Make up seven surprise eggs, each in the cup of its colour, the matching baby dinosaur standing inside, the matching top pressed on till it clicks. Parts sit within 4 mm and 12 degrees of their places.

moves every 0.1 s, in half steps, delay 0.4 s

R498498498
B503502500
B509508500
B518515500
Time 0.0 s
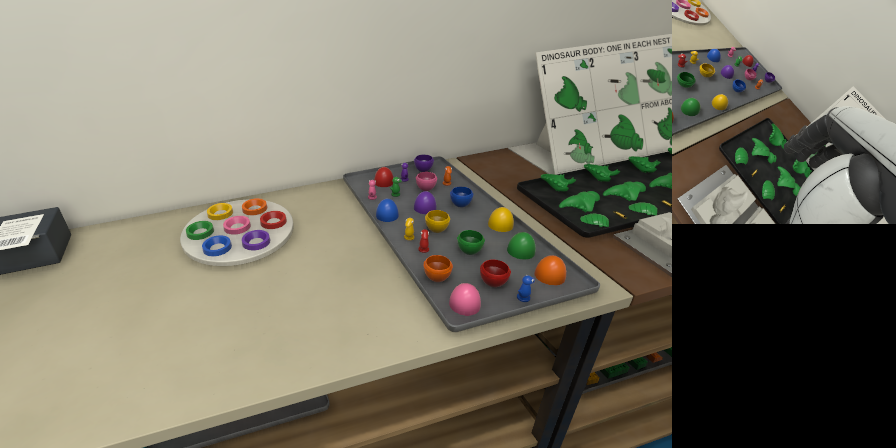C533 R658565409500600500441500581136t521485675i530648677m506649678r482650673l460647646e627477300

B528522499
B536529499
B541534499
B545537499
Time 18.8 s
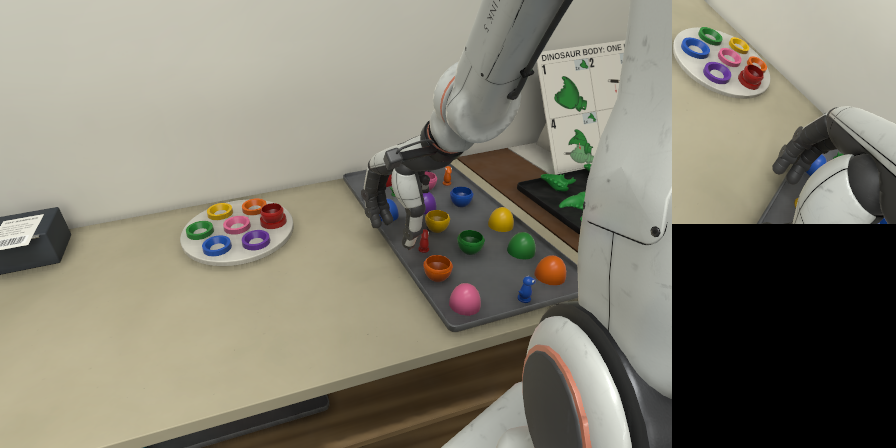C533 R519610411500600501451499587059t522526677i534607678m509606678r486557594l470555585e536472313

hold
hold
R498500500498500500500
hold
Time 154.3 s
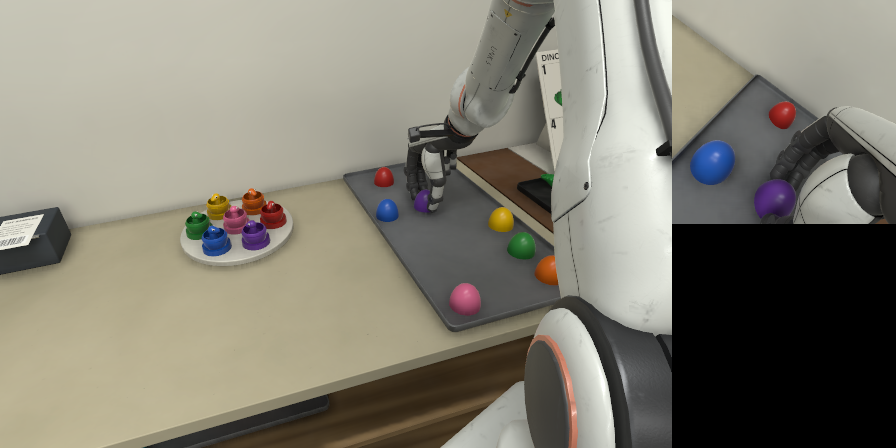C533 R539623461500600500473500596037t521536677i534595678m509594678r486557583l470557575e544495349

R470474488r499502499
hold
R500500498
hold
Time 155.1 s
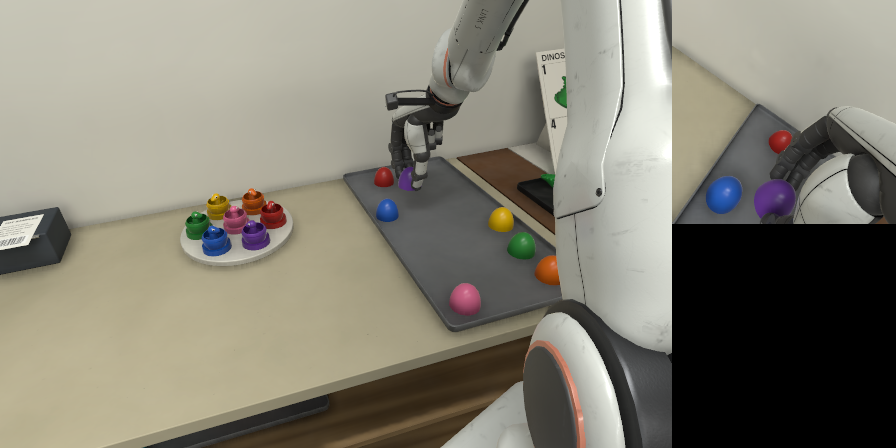C533 R530608458500600500475500597036t521537676i534595678m509594678r485560580l469559573e539486340

R403494465500502498500
R402496467500502500500
R404496469
R406496470498502502500
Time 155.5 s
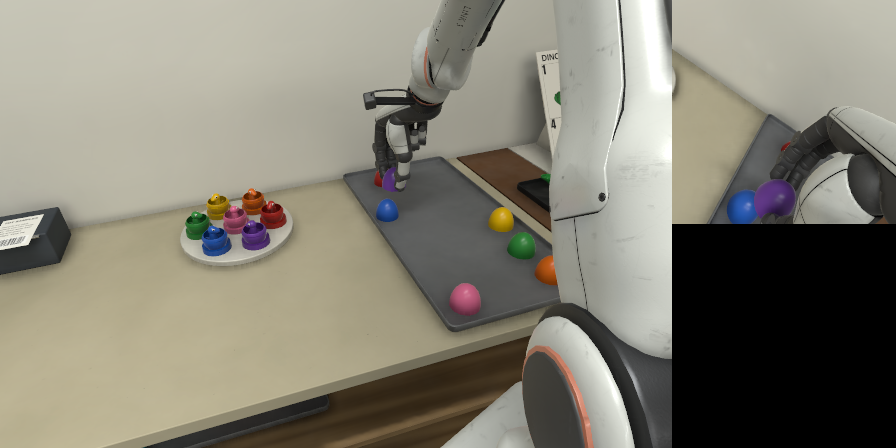C533 R518606454500600500476500597036t521537676i534595678m509594678r485560580l469559573e535485338

R406498470
R404500469500502500500
R402500469500504500500
R404500469
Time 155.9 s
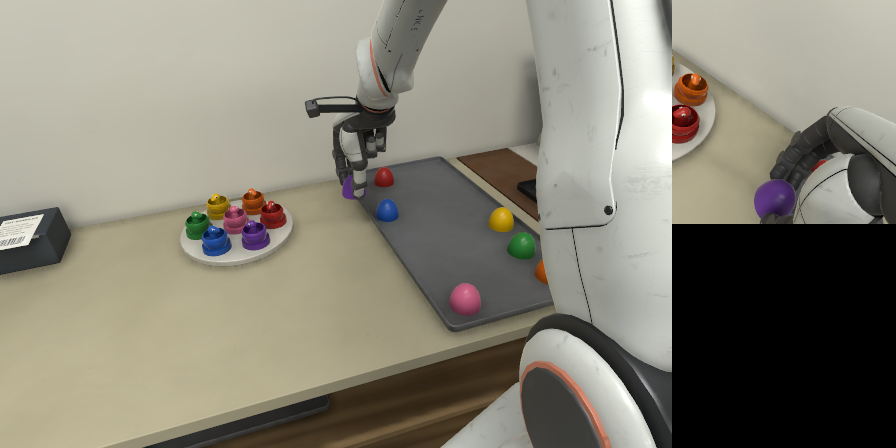C533 R497606447500600500477500597036t521537676i534595678m509594678r485560580l469559573e528482333

R406500468500502502500
R408500468502502502500
R410504470
R412508471500502500500
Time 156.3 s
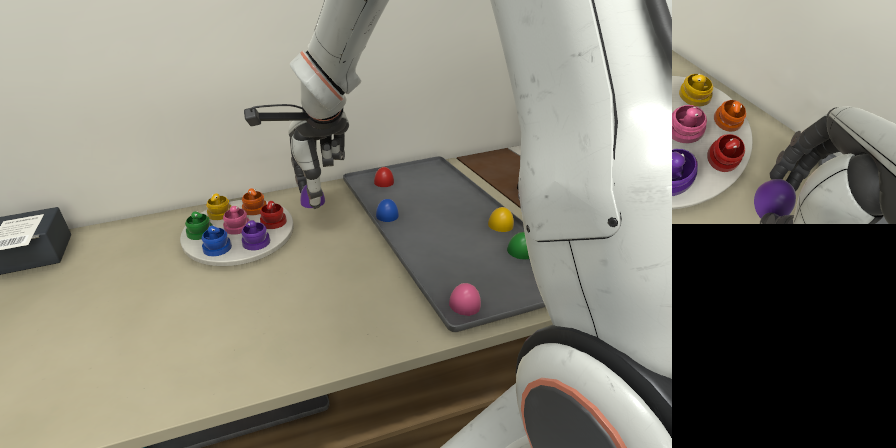C533 R476606440501600499480501598036t521537676i534595678m509594678r485560580l469559573e520482331

R435518477
R469532490
R496534499
R502518500
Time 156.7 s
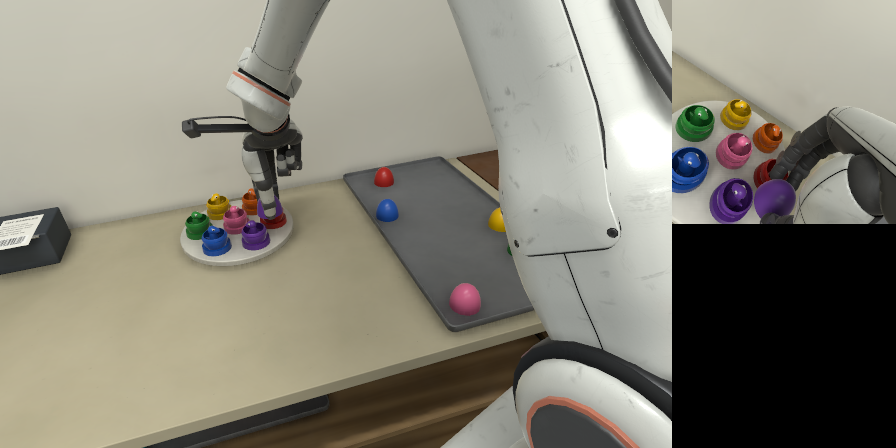C533 R456607434500600500481500598036t521537676i534595678m509594678r485560580l469559573e511483329

hold
R502496498500500502500
R502498498
hold
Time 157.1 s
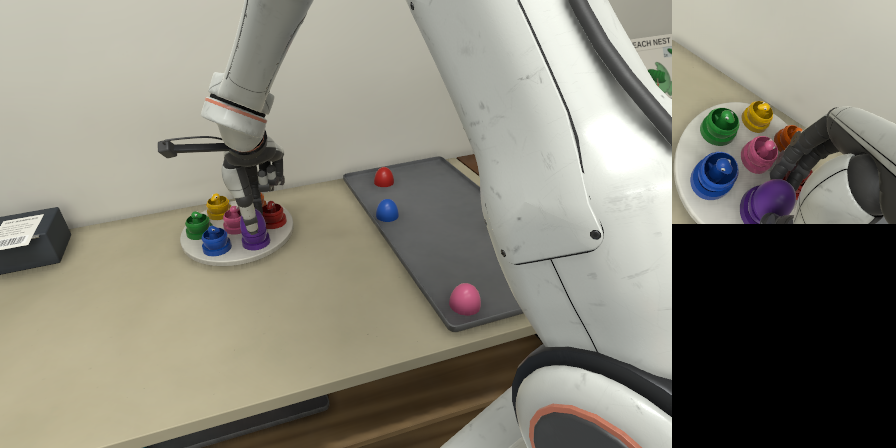C533 R449613432501600499481501598036t521537676i534595678m509594678r485560580l469559573e506487331

hold
R502498502
R501500504
R502502502
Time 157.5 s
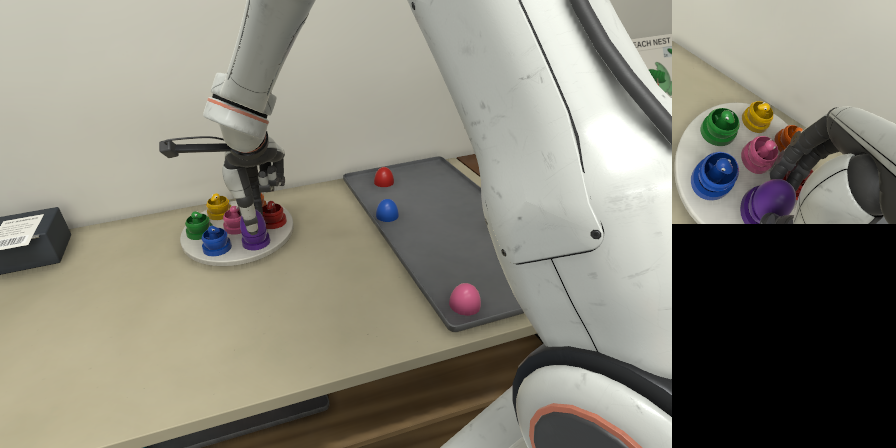C533 R449613432500600499481501598036t521537676i534595678m509594678r485560580l469559573e506487331

hold
R500500498502502500500
R501500496
R503502496
R504502499
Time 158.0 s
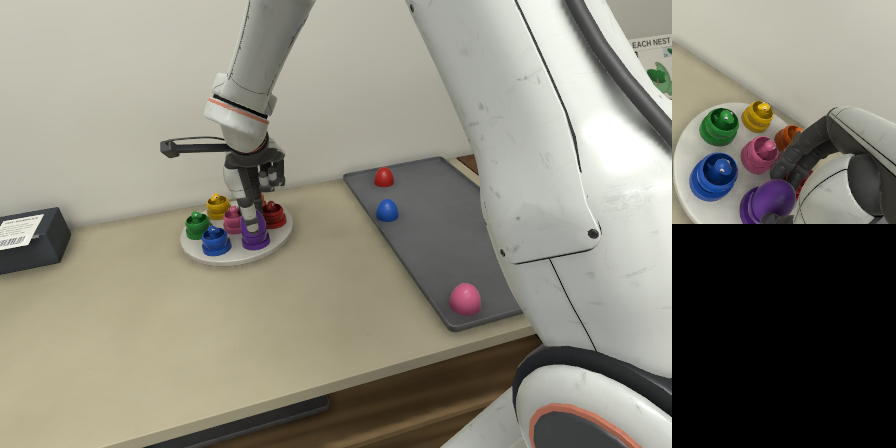C533 R449613432500600499481501598036t521537676i534595678m509594678r485560580l469559573e506487332

R502506500
R500510500
R500510500
R502508498
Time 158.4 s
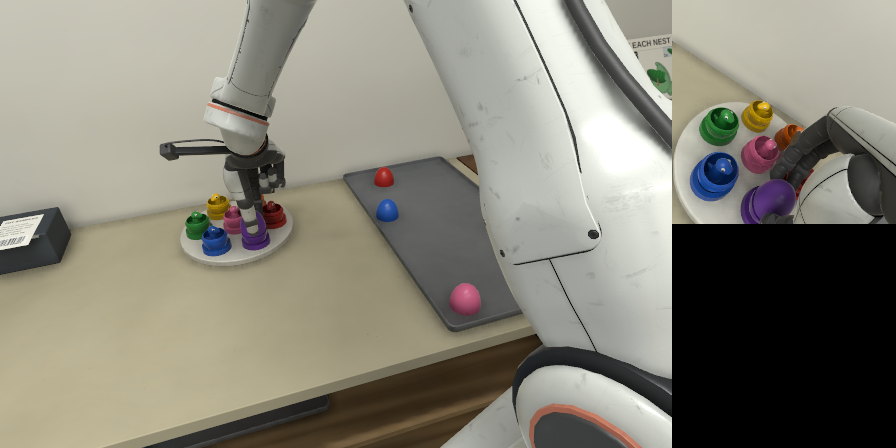C533 R449614432500600500482500598036t521537676i534595678m509594678r485560580l469559573e506487332

R502508498
R502500498
R500484498
R500478500
